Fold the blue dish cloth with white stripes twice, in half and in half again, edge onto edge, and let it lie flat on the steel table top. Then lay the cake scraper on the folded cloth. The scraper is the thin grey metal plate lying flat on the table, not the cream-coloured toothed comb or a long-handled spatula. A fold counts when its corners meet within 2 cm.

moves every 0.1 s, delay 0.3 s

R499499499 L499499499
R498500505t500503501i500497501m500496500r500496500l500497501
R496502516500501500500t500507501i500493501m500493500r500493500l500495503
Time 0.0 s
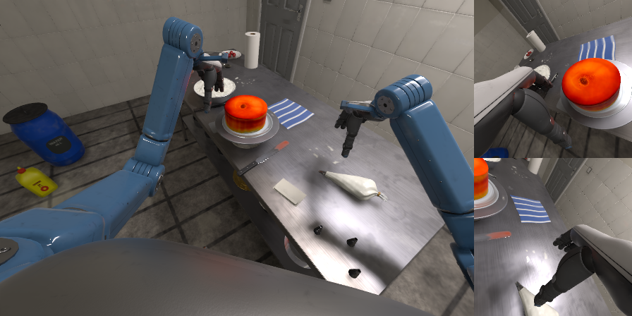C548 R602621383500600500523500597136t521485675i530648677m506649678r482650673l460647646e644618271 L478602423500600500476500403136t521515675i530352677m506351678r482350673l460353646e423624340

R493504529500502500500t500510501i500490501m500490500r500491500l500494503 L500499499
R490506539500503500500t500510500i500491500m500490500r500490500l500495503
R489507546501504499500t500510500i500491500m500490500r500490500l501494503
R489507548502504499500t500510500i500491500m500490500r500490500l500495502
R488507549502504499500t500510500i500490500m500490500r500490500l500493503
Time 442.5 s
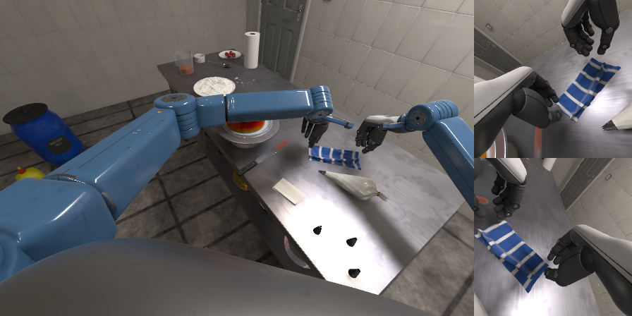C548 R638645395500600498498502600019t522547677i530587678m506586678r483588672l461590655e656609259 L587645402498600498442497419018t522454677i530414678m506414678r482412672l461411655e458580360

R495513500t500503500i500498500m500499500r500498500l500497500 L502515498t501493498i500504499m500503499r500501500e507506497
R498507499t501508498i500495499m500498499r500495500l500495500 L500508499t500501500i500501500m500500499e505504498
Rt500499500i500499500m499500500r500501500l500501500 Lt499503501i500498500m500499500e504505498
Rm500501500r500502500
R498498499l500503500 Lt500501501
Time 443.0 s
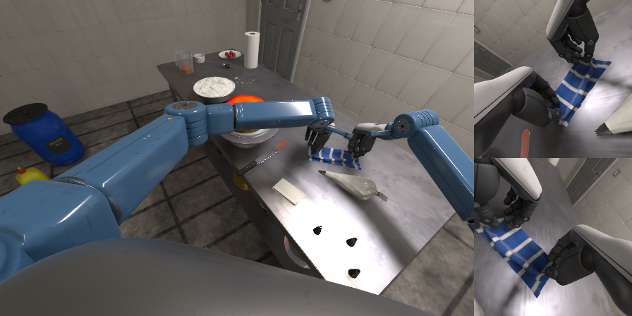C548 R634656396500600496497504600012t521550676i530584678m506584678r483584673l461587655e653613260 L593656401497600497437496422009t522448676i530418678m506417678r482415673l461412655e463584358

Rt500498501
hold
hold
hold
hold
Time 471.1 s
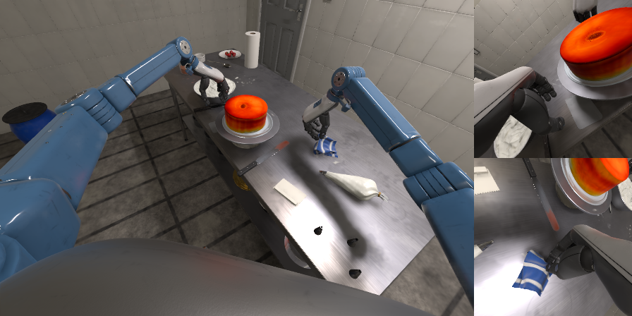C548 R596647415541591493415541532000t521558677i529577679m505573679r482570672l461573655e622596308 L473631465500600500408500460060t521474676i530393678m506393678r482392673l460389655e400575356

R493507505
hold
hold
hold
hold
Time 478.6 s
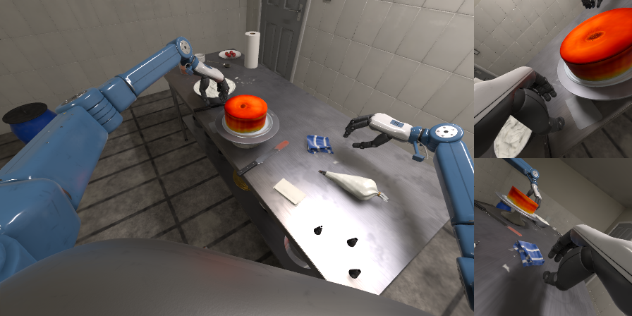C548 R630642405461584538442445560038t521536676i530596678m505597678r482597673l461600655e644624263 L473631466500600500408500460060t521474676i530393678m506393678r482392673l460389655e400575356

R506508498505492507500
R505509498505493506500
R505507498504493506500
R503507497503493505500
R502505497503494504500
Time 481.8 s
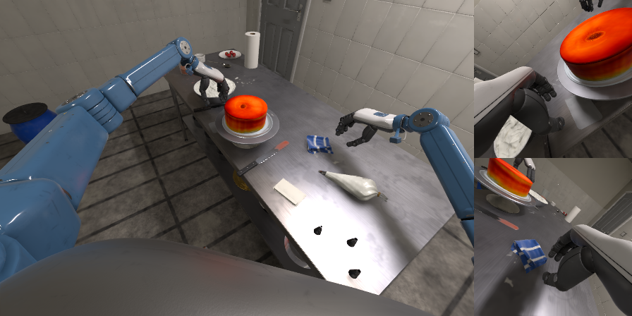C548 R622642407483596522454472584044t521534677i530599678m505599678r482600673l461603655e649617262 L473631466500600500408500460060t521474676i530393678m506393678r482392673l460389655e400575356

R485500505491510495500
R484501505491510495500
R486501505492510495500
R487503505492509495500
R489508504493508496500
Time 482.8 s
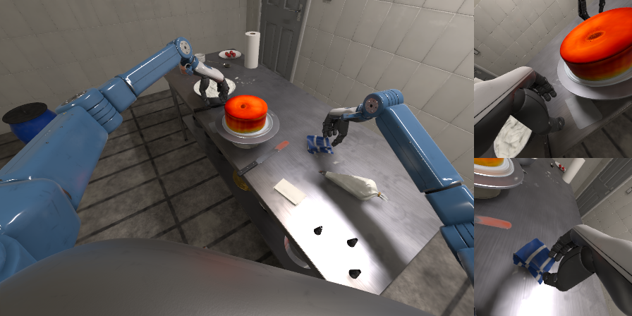C548 R609648411501600495485506599044t521534677i530599678m505599678r482600673l461603655e641613280 L473631465500600500408500460060t521474676i530393678m506393678r482392673l460389655e400575356

R500507499
hold
hold
hold
hold
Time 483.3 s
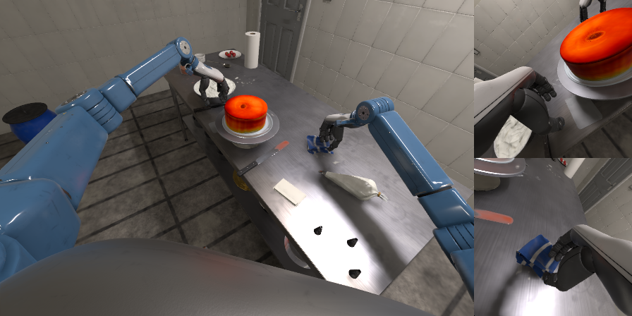C548 R609655411502600494486507599044t521534677i530599678m505599678r482600673l461603655e639615280 L473631465500600500408500460060t521474676i530393678m506393678r482392673l460389655e400575356

R501499499
hold
R501499499
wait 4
R500500499
R500501499
R500502499
hold
hold
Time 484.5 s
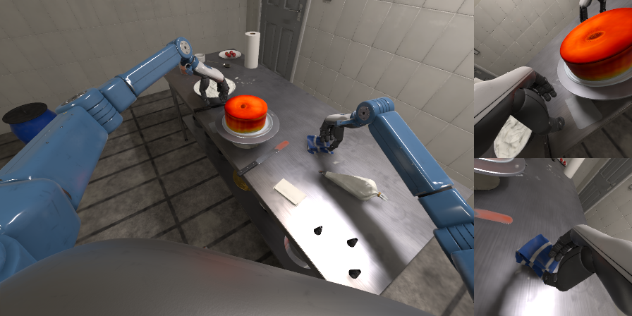C548 R609655411502600494486507599044t521534677i530599678m505599678r482600673l461603655e639615280 L473631465500600500408500460060t521474676i530393678m506393678r482392673l460389655e400575356

hold
R500499498
R500500498
R500501499
R500502499
hold
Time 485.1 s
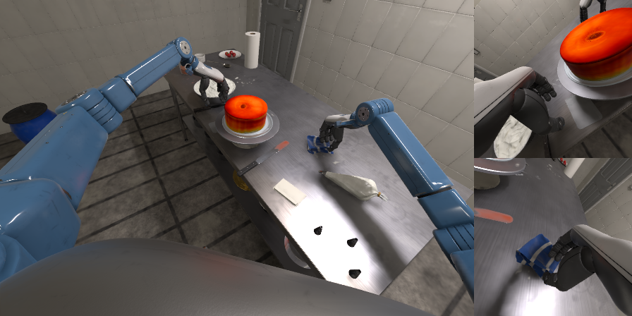C548 R609656411502600494486507599044t521534677i530599678m505599678r482600673l461603655e639616280 L473631465500600500408500460060t521474676i530393678m506393678r482392673l460389655e400575356

Ri500501499
hold
Rm501500500
hold
Rt500503500i500499500m500497500r500496500l500497500
R500501500t500507500i500495500m500494500r500495500l500493500
R500501501t500505500i500492501m500496501r500495500l500495500
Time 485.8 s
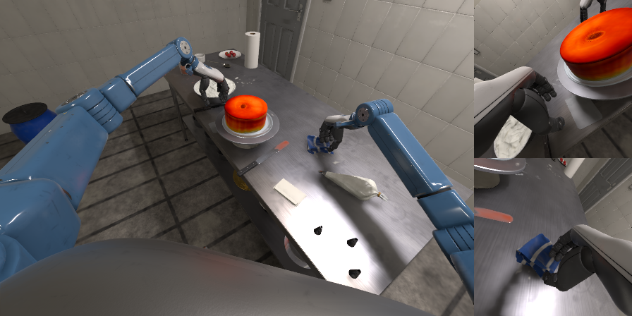C548 R609656411502600494486506599044t521534676i530599677m506599677r482600673l461603655e639616280 L473631465500600500408500460060t521474676i530393678m506393678r482392673l460389655e400575356

R500500502t500504500i500492501m500496501r500495500l500495500
R499500502t500503500i500497500m500496500r500495500l500496500
R499501502t500504500i500498500
R499501502t500505499i500496499r500496500l500496500
R499500502t501518495i500489498m500496499r500494500l500494500
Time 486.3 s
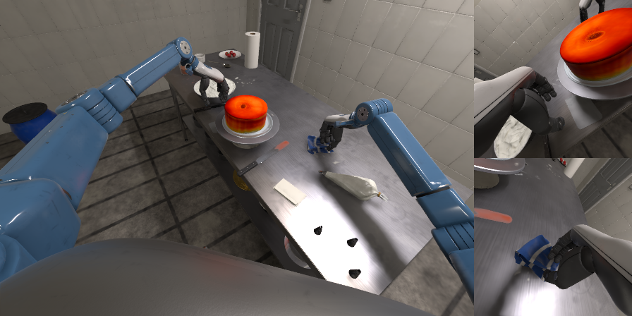C548 R609656412502600494486506599030t521540677i530590678m506592678r482593673l461595655e639616280 L473631465500600500408500460060t521474676i530393678m506393678r482392673l460389655e401575356

Rt502527491i499485496m500493498r500494500l500494500
R500500500t502518494i499490497l500496500
Rt500503500i500497500m500498500r500496500l500496500
Rt500498501i500499500
Rt500496502i500499500m500501501r500497500l500497500
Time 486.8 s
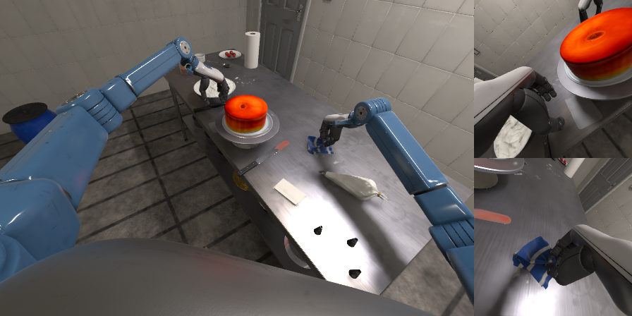C548 R609657414502600494486507599001t522559672i529579676m506584676r482584673l461587655e638616282 L473631465500600500408500460060t521474676i530393678m506393678r482392673l460389655e400575356

Rt500495502r500497500l500498500
Rt500494502i500501501m500501501r500498500
Rl500499500
Rt500496501r500499500
Ri501501501l501499500
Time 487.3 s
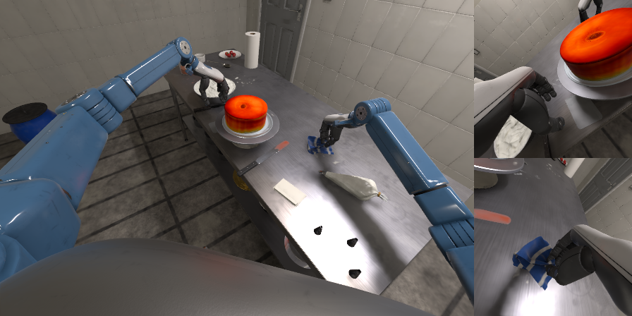C548 R609657414502600494486506599006t522554674i529579676m506584676r482579673l460583655e638616282 L473631465500600500408500460060t521474676i530393678m506393678r482392673l460389655e400575356

Rt500497501i501502501
hold
Rm500500501l500499500
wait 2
R500501498503500501500i500501500r500499500
R500502496506500501500
R501502495508500501500
R501502495507500501500
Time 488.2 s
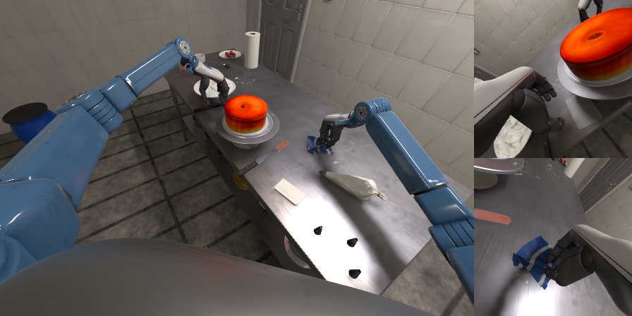C548 R609657414502600494486506599012t522548676i530580678m506583677r482578673l461581655e638616282 L473631465500600500408500460060t521474676i530393678m506393678r482392673l460389655e400575356

R501502497504500501500
hold
hold
hold
hold
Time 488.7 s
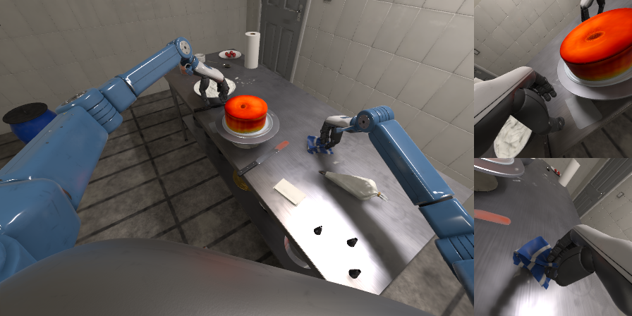C548 R609657413500600505486495599012t522549676i530581677m506583677r482577673l461581655e640619275 L473631466500600500408500460060t521474676i530393678m506393678r482392673l460389655e400575356

hold
R500502497i500501500r500501500l500501500
R501502496t499496501i500505501m500504501r500507500l499506500
R501502496t499494501i500509501m500507501r500511500l500509500
R501502496t500493500i500509500m500507500r500511500l500510500
R500503496t500492501i500508500m500507500r500508500l500509500
R500502495t500492501m499506501
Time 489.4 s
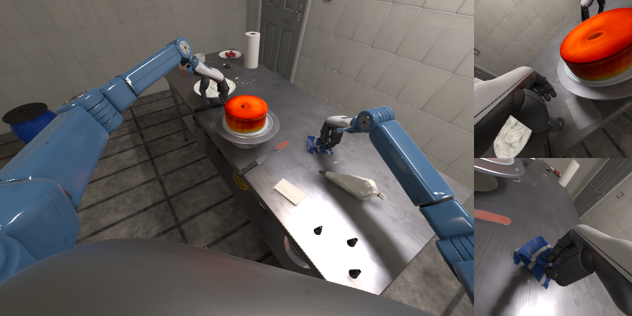C548 R609657413500600505486495599015t522548676i530584678m506585678r482582673l461585655e640619275 L473631466500600500408500460060t521474676i530393678m506393678r482392673l460389655e401575356

Rt500491501i500504500
Rt500492501i500502500
Rt500492502
Rt500501501i500499500m501500500r500497500l500497500
R501503498t501509498i500495499m501498499r500496500l500496500
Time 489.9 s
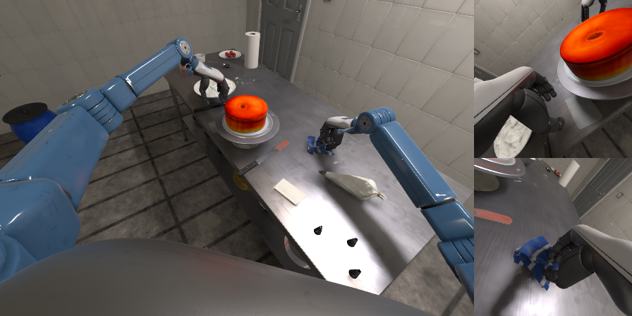C548 R609657412500600505486495599029t521543676i530593678m505592678r482592673l461595655e641620274 L473631466500600500408500460060t521474676i530393678m506393678r482392673l460389655e401575356

Rt502516496i500492498m500496499
Rm500496499
Rt501506499r500499500l501499500
Rt499498501i500500501r500498500l500498500
Rt499495502i500502501m500500501l500498500
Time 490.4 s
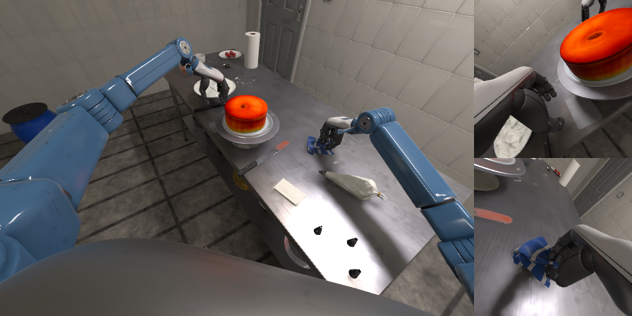C548 R609657412500600504486496599014t522553673i530587676m506589676r482588673l460592655e641620274 L473631466500600500408500460060t521474676i530393678m506393678r482392673l460389655e401575356

Rt499494502r500498500l500498500
R501501498500500500500t499494502i500502501l500498500
Rr500499500
Rt500496501r500499500
Rm500500501l500499500
R500502499t500496501i500501500r500499500
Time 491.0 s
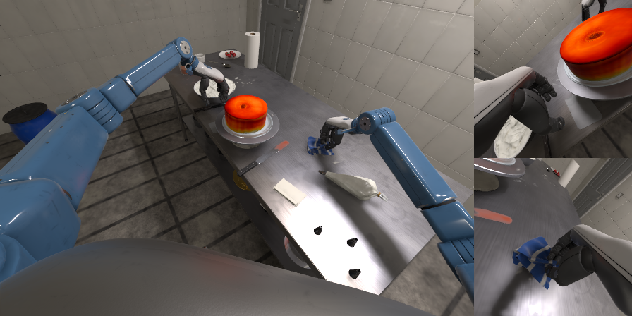C548 R609657412500600505485495599016t522551675i530588677m506588677r482585673l461588655e641620273 L473631466500600500408500460060t521474676i530393678m506393678r482392673l460389655e401575356

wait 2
R500496498t500497501
R500490498
R500485500499499500500
R499485503498497500500
R498488506497496500500t500495500i500503500m500504500r500508500l500508500
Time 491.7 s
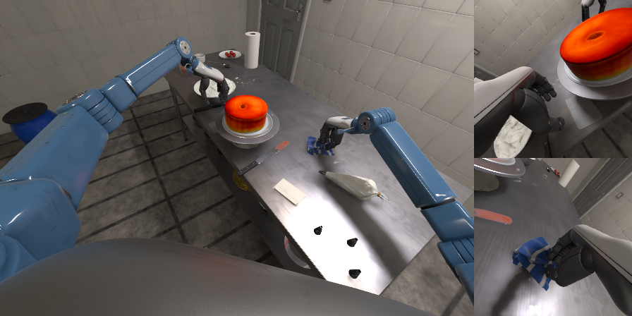C548 R609657412500600505485495599019t522548676i530589677m506588677r482584673l461587655e641620274 L473631466500600500408500460060t521474676i530393678m506393678r482392673l460389655e401575356

R497494507497496500500
R495496509497496499500
R495498508497496499500
R497498505
hold
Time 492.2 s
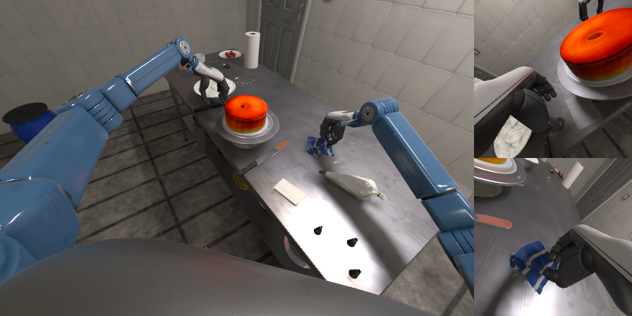C548 R608652414500600501481499598027t521543676i530591677m506591678r482591673l460593655e640616279 L473631465500600500408500460060t521474676i530393678m506393678r482392673l460389655e400575356

hold
hold
Rt500501500m500499500r500498500l501498500
R500498499t500504500i500497500m500495500r500495500l501494500
Rr500495500l500495500
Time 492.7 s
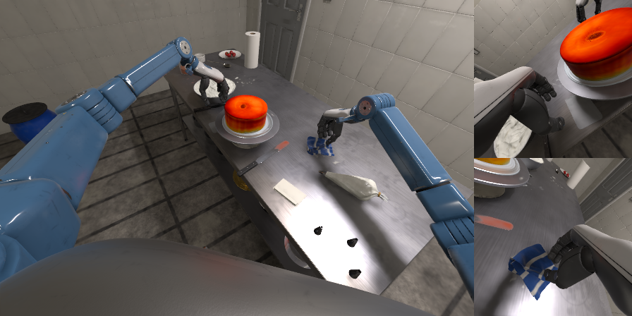C548 R607651416501600498477502597029t521542676i530592677m506592678r482592673l460595655e638614283 L473631465500600500408500460060t521474676i530393678m506393678r482392673l460389655e400575356

Rt500503500i500497500m500495500r500496500l500497500
Rt500503500i500497500l500499500
R500498499i500497500
Rt500499500i500501500r500499500l500499500
Rt500505499i500499500m500498500r500496500l500495500
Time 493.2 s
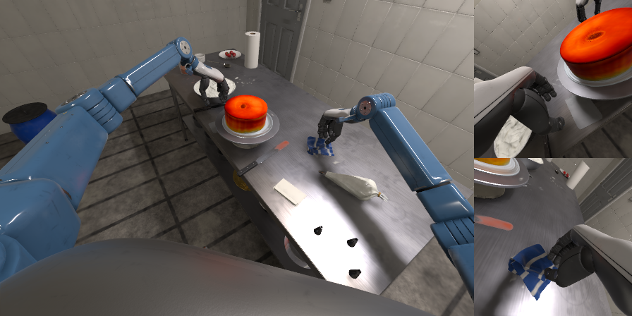C548 R607651416501600498477502597021t522546676i530589677m506586678r482587673l461589655e638614283 L473631465500600500408500460060t521474676i530393678m506393678r482392673l460389655e400575356

R500498499t500497500i500502500m500504500r500504500l500504500
R500495498t500495501i500502501m500505500r500506500l500506500
R500491498500500501500
R501491495i500501500
R501493493
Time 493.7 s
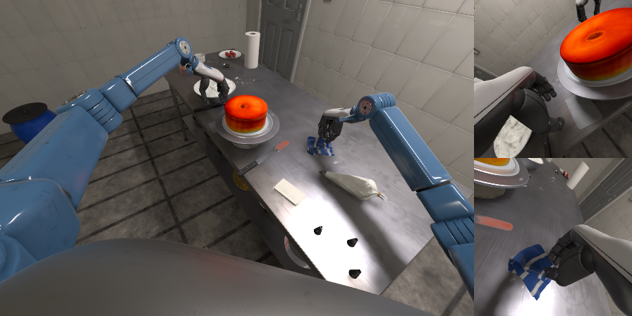C548 R607651416501600498477502597019t522547676i530588678m506587678r482587673l461590655e638614283 L473631465500600500408500460060t521474676i530393678m506393678r482392673l460389655e400575356

R500497494
hold
hold
R500499499
R500499498
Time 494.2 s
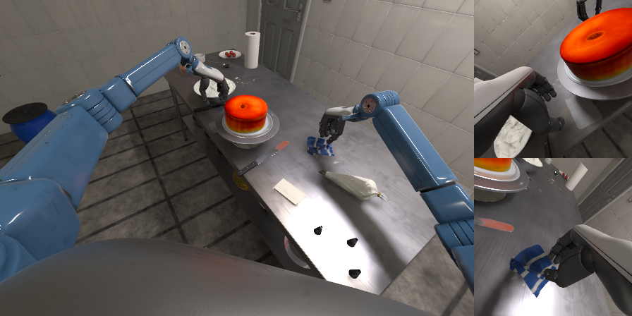C548 R607648414500600498477501597025t521543677i530589678m506589678r482590673l461593655e639613282 L473631465500600500408500460060t521474676i530393678m506393678r482392673l460389655e400575356

R501503495499500499500
R503507493
R502509494
R501509497
R499508500
R499506503
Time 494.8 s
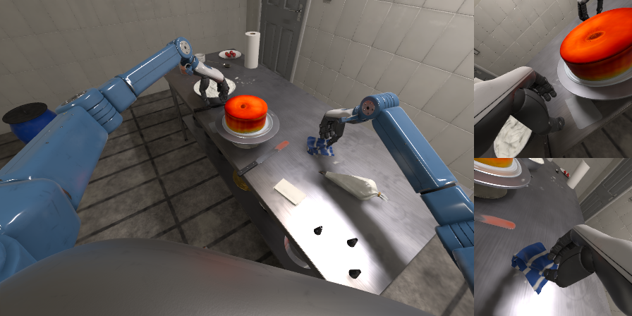C548 R607650413501600497477503597025t521543677i530589678m506589678r482590673l461593655e640614281 L473631465500600500408500460060t521474676i530393678m506393678r482392673l460389655e400575356

R498505504
R498504504
R498505502
R500505500
R500504499
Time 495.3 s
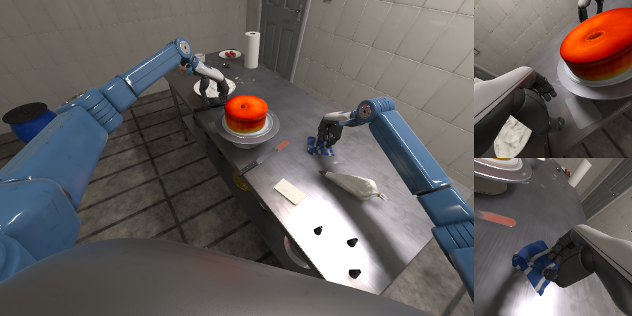C548 R607655414501600497477503597025t521543677i530589678m506589678r482590673l461593655e638615281 L473631465500600500408500460060t521474676i530393678m506393678r482392673l460389655e400575356

hold
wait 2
R500500498
R500501498m500501500
R500502499
R500502499t500500499
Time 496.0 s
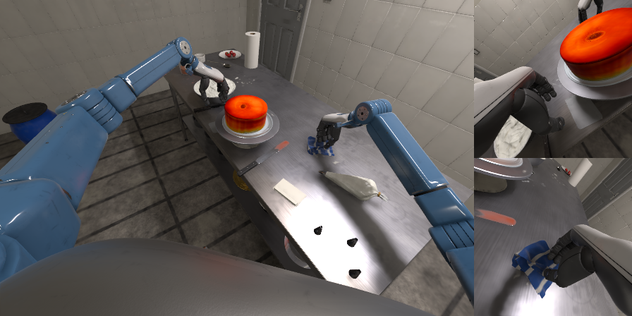C548 R607657415501600497477503597025t521543677i530589678m506589678r482590673l461593655e638616281 L473631465500600500408500460060t521474676i530393678m506393678r482392673l460389655e400575356

R500503499i500501501m499501501
hold
Rr500499500l500499500
Rt500504500i500499500m500499500r500496500l500496500
Rt500508499i500497499m501498499r500495500l500495500
Rr500495500l500496500
Rt500503500m500499500l500497500
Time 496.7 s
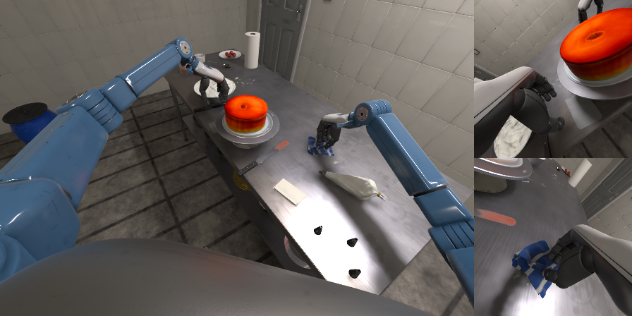C548 R607657415501600498477502597025t521543676i530588678m505589678r482590673l461593655e638616281 L473631466500600500408500460060t521474676i530393678m506393678r482392673l460389655e401575356

Rt500499500r500498500
Rt500498501i500501501l500498500
R501502497t500497501i500502501m500501501r500501500l500501500
R501502496t500493501i500506501m500505501r500506500l500506500
R501503495t500490500i500509500m500508500r500512500l501511500
R501503495t500490500i500510500m500509500r500512500l501512500
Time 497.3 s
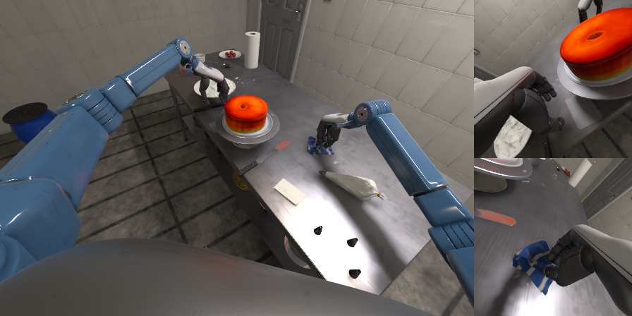C548 R607657415501600498477502597016t521549676i530586677m506587677r482583673l461586655e638616281 L473631466500600500408500460060t521474676i530393678m506393678r482392673l460389655e401575356

R501503495t500491501i500509501m500508501l500508500
R501503495t500494501i500507501m500506501
R501503496t500496500i500506501
R501503497i500505501m500503501
hold
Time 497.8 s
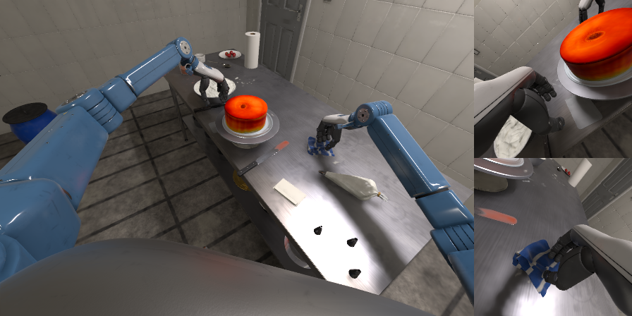C548 R607657414501600498477502597037t521537676i530594677m506596677r482597673l461600655e638617280 L473631466500600500408500460060t521474676i530393678m506393678r482392673l460389655e401575356

Rt500501500r500499500l500499500
Rt501508499i500499500m500499500r500496500l500496500
Rt501514497i500495499m500498499
Rt501516497i500493499m500496499
Rt500509498i500495499r500499500l500498500
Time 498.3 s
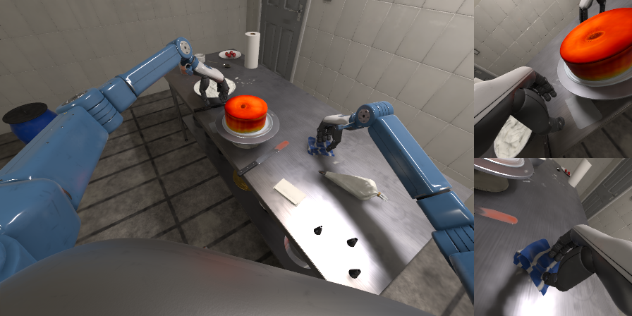C548 R607657413501600498477502597042t521534676i530597678m506598678r482597673l461600655e639617279 L473631466500600500408500460060t521474676i530393678m506393678r482392673l460389655e401575356

Rt500501500i500498500r500498500l500498500
Rt500497502i500500501m500500501r500497500l500497500
Rt500495502i500501501
Rm500500501r500498500l500498500
Rt500497501m500499501r500497500l500498500
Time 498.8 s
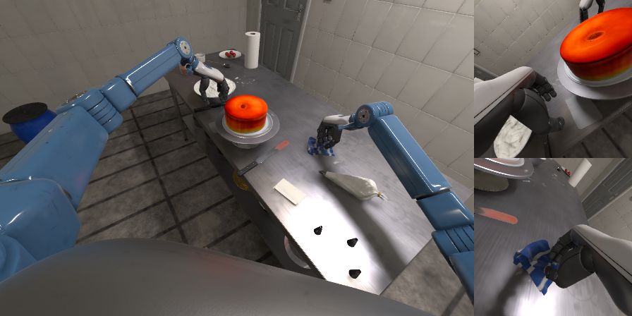C548 R607657413501600498477502597022t522549674i529591677m506594676r482592673l461595655e639617279 L473631466500600500408500460060t521474676i530393678m506393678r482392673l460389655e401575356

Rt499497501r500498500
Rl500498500
Rr500499500
hold
Rt500498500
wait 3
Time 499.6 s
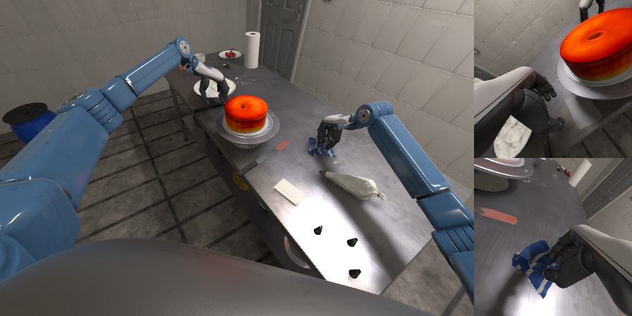C548 R607657413501600498477502597027t521543676i529591677m506592677r482588673l461591655e639617279 L473631466500600500408500460060t521474676i530393678m506393678r482392673l460389655e401575356

R501503497t500498501i500502501m500501501r500501500l500501500
R501503496t500491501i500509501m500508501r500510501l500509501
R501503495t500482501i500517501m500516501r501514500l500518501
Rt500480500i500520500m500519500r501518500l499521499
R501503496t500485500i501517500m500516500r500514499l501516499
R501503496t500493500i501512500m500511500r499511500l501508499
R502503496t500498500i501508500m500507500
R501503496m500505501r500503500
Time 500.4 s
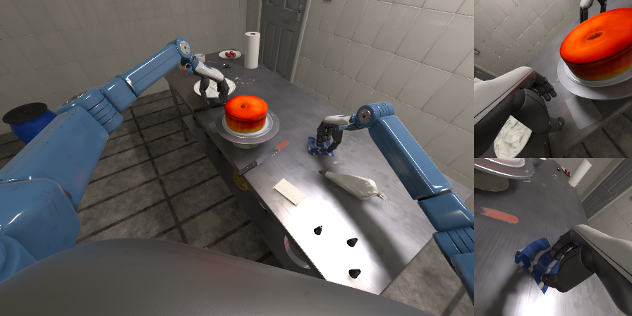C548 R607657412501600498477502597058t521526677i529605678m506606678r483603673l460609656e639617279 L473631466500600500408500460060t521474676i530393678m506393678r482392673l460389655e401575356

R501503496
R501503496i500502501m500501501
Rt500505500i499499501r500498500l500498500
R501503496t501511499i499494500m500497500
Rt501518498i500490500m500495500
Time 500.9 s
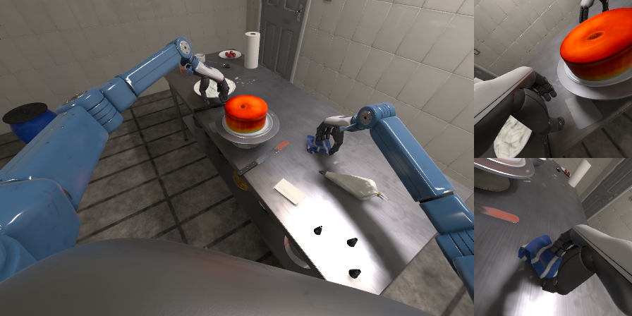C548 R608657411501600499477502597076t521520677i530617677m506617677r482614673l461617655e640618277 L473631466500600500408500460060t521474676i530393678m506393678r482392673l460389655e401575356

Rt501516497i500489499m500494499r500498500l500498500
R500504498t500508499m500495500r500495500l500496500
Rt500500501m500496501r500493500l500494500
R500503498t499496502m500497501r500494500l500494500
Ri500499501r500496500
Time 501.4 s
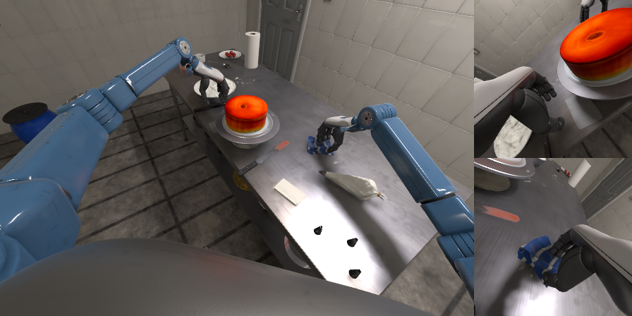C548 R608657410500600499477501597053t522537675i530609678m506613677r482612673l461614655e641618276 L473631466500600500408500460060t521474676i530393678m506393678r482392673l460389655e401575356

Rt500498500m500498500r500497500l500497500
Rt500498500i500499500r500497500l500497500
Ri500499500l500498500
R500503497t500493501i500503501m500503501r500504500l500504501
R501503496t500484501i500511501m500510501r500514500l501510501
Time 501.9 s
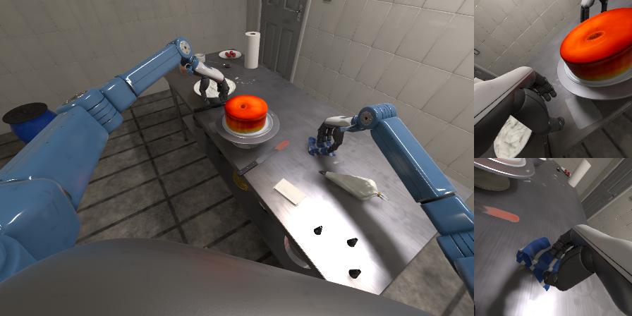C548 R608657410501600498477502597050t522535676i530605678m506608677r482603673l461607655e640618277 L473631466500600500408500460060t521474676i530393678m506393678r482392673l460389655e401575356

R501503495t500479500i500516500m500514500r500517500l500518500
R501504495t500484500i500515500m500513500r500515500l501512500
R501504496i500511499m500509500
R501503496i501507500m500506501l500503499
R501503496i501505500
